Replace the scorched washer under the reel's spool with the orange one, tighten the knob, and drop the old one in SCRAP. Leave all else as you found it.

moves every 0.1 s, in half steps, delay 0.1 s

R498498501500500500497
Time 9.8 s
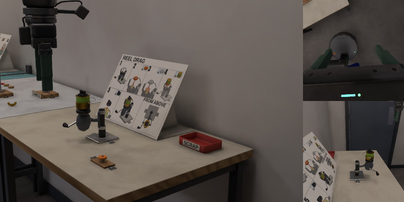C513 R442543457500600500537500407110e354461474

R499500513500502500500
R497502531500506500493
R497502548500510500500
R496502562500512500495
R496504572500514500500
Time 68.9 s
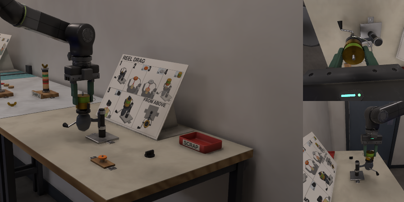C513 R441582578500600500577500564048e375483526

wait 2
R499492498
R497486499
R497480497
R499476496
R499472498
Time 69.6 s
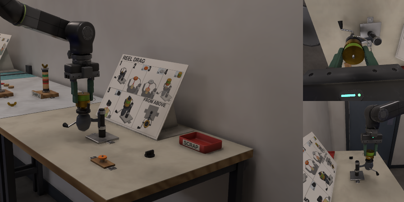C513 R441580578500600500577500564048e374482525

R499470498
R497470499
R499470498
R499468496
R499468496
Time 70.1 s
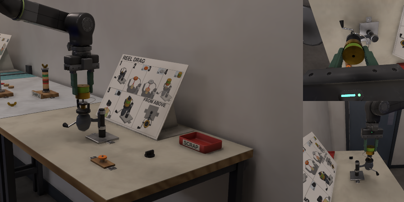C513 R441572578500600500577500564048e373480524

R497472497
R497474497
R499478498
R499482498
hold
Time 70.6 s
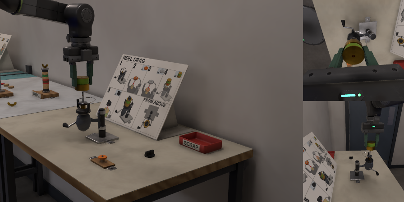C513 R440566578500600500577500564048e372479522

R499496496
hold
hold
R512494487
R524492473
R537490462
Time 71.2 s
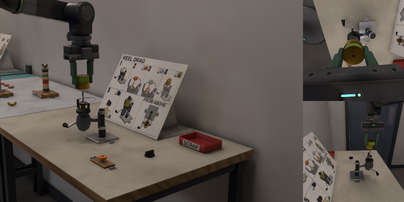C513 R442565577500600500577500564048e373479521

R543488455
R551488448
R555490442
R561496436
R563502430
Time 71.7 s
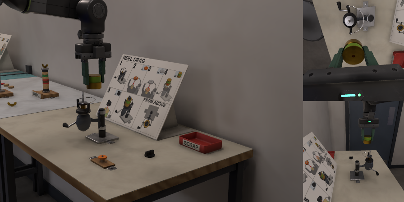C513 R456562564500600500577500564048e380480517

R566512427
R567524429
R564542434
R560556440
R551572450
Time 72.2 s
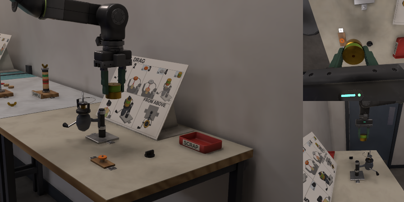C513 R473570546500600500577500564048e392486512

R540582459
R528586468
R521584477
R513582484
R506580489
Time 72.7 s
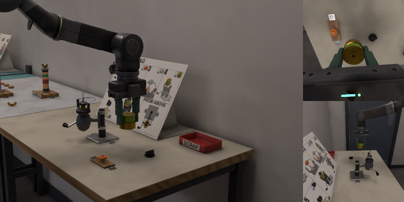C513 R483592537500600500577500564048e403495513

R503572492
R502564495
R501552497
R499542498
R497528499
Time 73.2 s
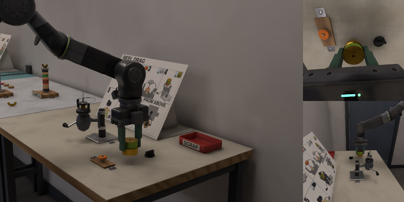C513 R484610536500600500577500564048e408502515

R497520499
R497512499
R499508498
hold
R498500501
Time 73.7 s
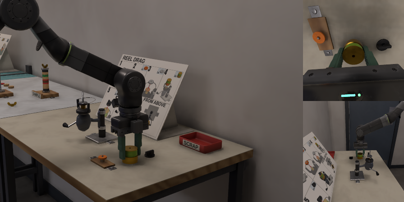C513 R484615536500600500577500564048e409504515

R498498501
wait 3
R497498499500500500514
R497498499500500500510
hold
hold
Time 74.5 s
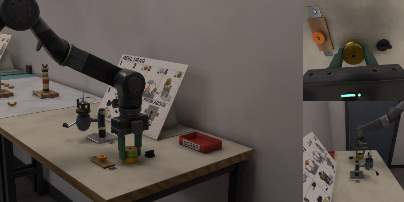C513 R484615536500600500577500564058e409504515

hold
hold
hold
hold
R499482498
R498464501
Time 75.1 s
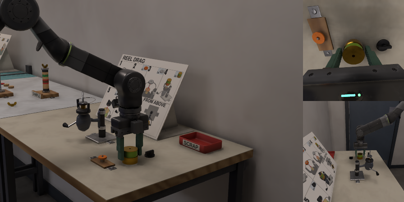C513 R484615536500600500577500564058e409504515

R496448501
R493440503500500500496
R491430505
R488424507500500500493
R482418514
